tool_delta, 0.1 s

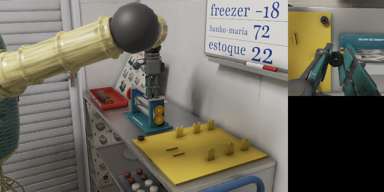R 29 353 1152, 0 100 0, -17 0 99, 23. Base. Camera 546, -1 30 95, 100 2 0

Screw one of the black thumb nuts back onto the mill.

R500540471500500489491 B500500500
